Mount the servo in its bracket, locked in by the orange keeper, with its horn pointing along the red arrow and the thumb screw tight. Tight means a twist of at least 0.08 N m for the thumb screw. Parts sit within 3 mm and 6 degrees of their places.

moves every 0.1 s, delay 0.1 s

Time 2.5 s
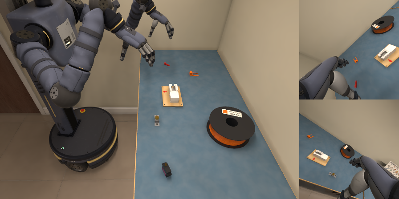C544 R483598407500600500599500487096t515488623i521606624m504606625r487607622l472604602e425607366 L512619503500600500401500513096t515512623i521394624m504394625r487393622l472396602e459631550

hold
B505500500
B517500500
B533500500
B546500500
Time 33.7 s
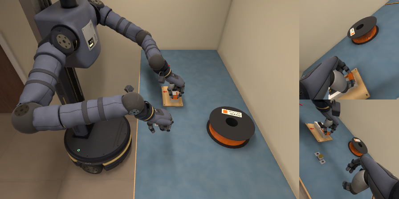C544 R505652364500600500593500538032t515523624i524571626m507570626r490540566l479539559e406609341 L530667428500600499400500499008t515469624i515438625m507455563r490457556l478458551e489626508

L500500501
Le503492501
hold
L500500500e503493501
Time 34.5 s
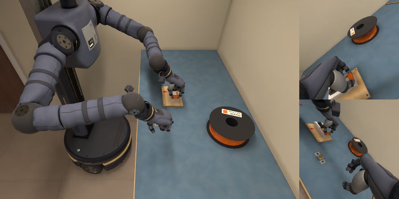C544 R505652364500600500593500538032t515523624i524571626m507570626r490540566l479539559e406609341 L531667428500600499400500499008t515469624i515438625m507455563r490457556l478458551e491621509

L500502500
L500500500e499503500
hold
hold
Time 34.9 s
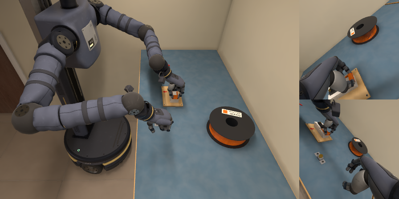C544 R505652364500600500593500538032t515523624i524571626m507570626r490540566l479539559e406610341 L531667428500600499400500499008t515469624i515438625m507455563r490457556l478458551e492619509

hold
hold
hold
L500500501
hold
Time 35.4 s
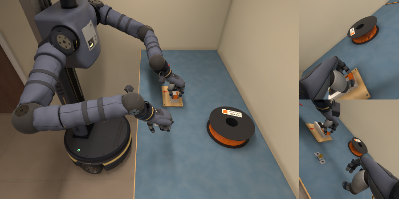C544 R505652364500600500593500538032t515523624i524571626m507570626r490540566l479539559e406610341 L531667428500600499400500499008t515469624i515438625m507455563r490457556l478458551e491620509

L500500502500499500500e502494501
L500501502
L500501503e502494503
L499501503
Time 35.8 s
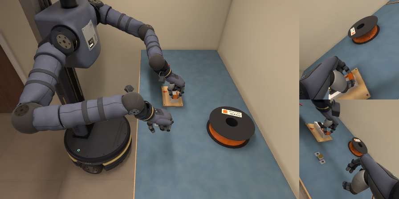C544 R505652364500600500593500538032t515523624i524571626m507570626r490540566l479539559e406609341 L530667429500600499400500499008t515469624i515438625m507455563r490457556l478458551e492618510

L499500503
L499500503
L500500503
L500500503
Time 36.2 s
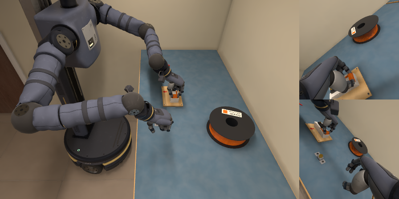C544 R505652364500600500593500538032t515523624i524571626m507570626r490540566l479539559e406609341 L530667430500600499400500498008t515469624i515438625m507455563r490457556l478458551e492617511

L499500504
L500500504
L501500504
L500500503
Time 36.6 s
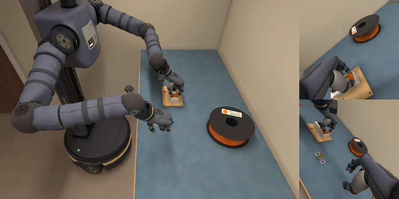C544 R505652364500600500593500538032t515523624i524571626m507570626r490540566l479539559e406609341 L530667432500600499400500498008t515469624i515438625m507455563r490457556l478458551e493618512

L500500503
L500500504
L500500505
L500500506
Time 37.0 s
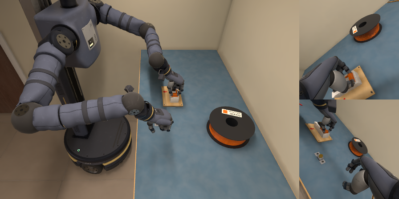C544 R505652364500600500593500538032t515523624i524571626m507570626r490540566l479539559e406609341 L530667433500600499400500498008t515469624i515438625m507455563r490457556l478458551e493618514

L500500506
L500500506
L500500506
L499499506
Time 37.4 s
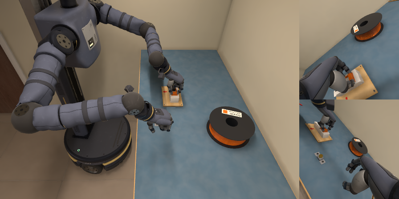C544 R505652364500600500593500538032t515523624i524571626m507570626r490540566l479539559e406609341 L530667436500600499400500498008t515469624i515438625m507455563r490457556l478458551e494618516

L499499506
L500499506
L500500506
L500500505
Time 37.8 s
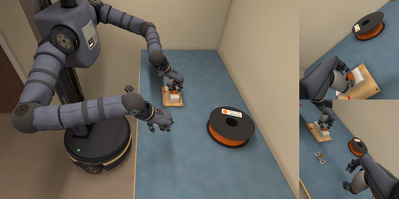C544 R505652364500600500593500538032t515523624i524571626m507570626r490540566l479539559e406609341 L530666438500600499400500499008t515469624i515438625m507455563r490457556l478458551e494618519

L501500505
L500500504
L500500503
L500500503
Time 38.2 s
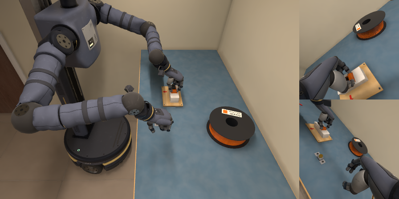C544 R505652364500600500593500538032t515523624i524571626m507570626r490540566l479539559e406609341 L530667440500600499400500498008t515469624i515438625m507455563r490457556l478458551e494619521

L500500504
hold
L500500503
L500500503
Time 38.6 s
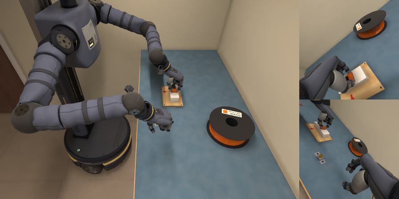C544 R505652364500600500593500538032t515523624i524571626m507570626r490540566l479539559e406609341 L530667441500600499400500499008t515469624i515438625m507455563r490457556l478458551e495619522

L500500503
L500500503
L500500503
L501500504
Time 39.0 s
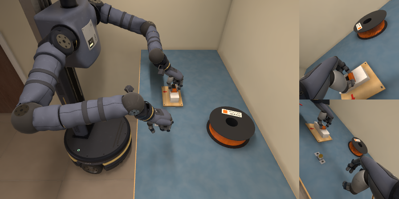C544 R505652364500600500593500538032t515523624i524571626m507570626r490540566l479539559e406609341 L530667442500600499400500499008t516469624i516438625m507455563r490457556l478458551e495619523

hold
L500500501t500480493i502517494
hold
L500500501
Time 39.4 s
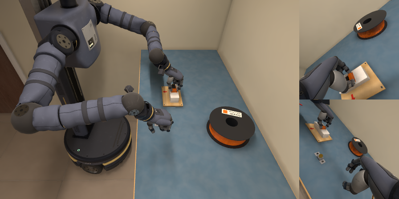C544 R505652364500600500593500538032t515523624i524571626m507570626r490540566l479539559e406609341 L530667442500600499400500499008t516469624i515438625m507455563r490457556l478458551e495619523

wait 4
L500500502
L500500503
hold
L500500504
hold
L500500505
hold
L500500505
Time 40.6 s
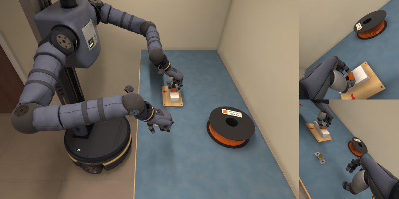C544 R505652364500600500593500538032t515523624i524571626m507570626r490540566l479539559e406609341 L530667442500600498400500499008t516469624i515438625m507455563r490457556l478458551e495619524

hold
hold
L500501505
L500501506
hold
L500501507
Lt498481494i503519494
L500501507
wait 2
L500501505
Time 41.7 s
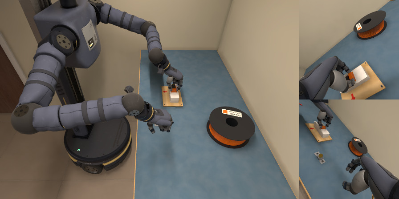C544 R505652364500600500593500538032t515523624i524571626m507570626r490540566l479539559e406609341 L530666442500600498400500499007t517468624i515437626m507455563r490457556l478458551e495619524

L501501504
L501501502
L500501500
L500501500
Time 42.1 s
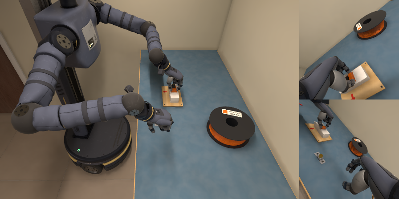C544 R505652364500600500593500538032t515523624i524571626m507570626r490540566l479539559e406609341 L530666442500600498400500499007t516468624i515437625m507455563r490457556l478458551e495619524

L500501500
L500501499
R499500500 L500501499
L500501499
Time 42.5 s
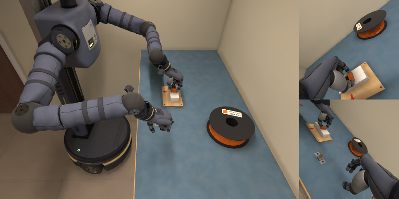C544 R505652364500600500593500538032t515523624i524571626m507570626r490540566l479539559e406609341 L530667441500600499400500498007t514468624i515437626m507455563r490457556l478458551e494619523

hold
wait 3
L500501501
R501500500 L500500503
L500500504
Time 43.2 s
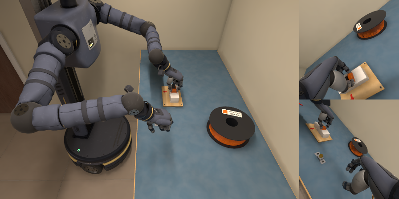C544 R505652364500600500593500538032t515523624i524571626m507570626r490540566l479539559e405609341 L530667441500600499400500498007t514468624i515437626m507455563r490457556l478458551e494619522

hold
R500499501 L500501503
hold
L500501503
hold
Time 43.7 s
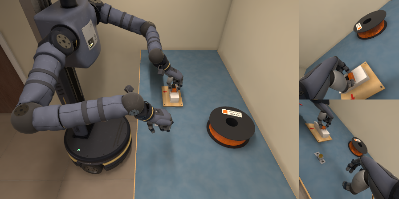C544 R505652364500600500593500538032t515523624i524571626m507570626r490540566l479539559e406609341 L530667442500600498400500499007t515468624i515437626m507455563r490457556l478458551e495619523

hold
L500500501500500500500
hold
hold
hold
L500500501
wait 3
Lt500487496i502514496
L500500502t500496499i501504499
L500500503t500501500i500499500
Lt500503500i500498500
Lt499504500i499497500
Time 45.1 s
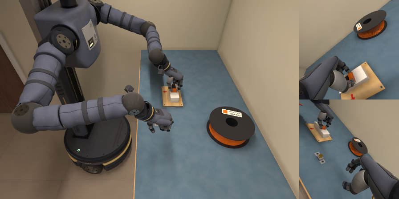C544 R505652364500600500593500538032t515523624i524571626m507570626r490540566l479539559e406609341 L530666442500600498400500499008t516469624i515436626m507455563r490457556l478458551e495619523

Lt499505500i500496500m500500501
Lt499511501i500490500m500501505r500501502l500502504
Lt498513501i499489500m500502507r500502506l500501503
Lt498514501i499488500m500502507r500501504l501502506
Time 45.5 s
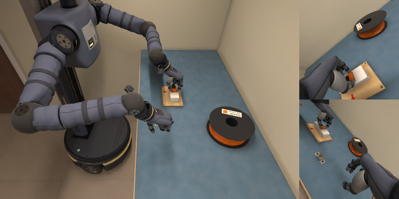C544 R505652364500600500593500538032t515523624i524571626m507570626r490540566l479539559e406609341 L530666442500600498400500499010t516470623i516435625m507456564r490457556l478459552e495619523

Lt498511500i499491500m500500506r500501506l501501504
Lt500501500i500501500r500501505l501501504
Lt500496500i500504500m500499503r500502503l500500502
L500499499r500500502
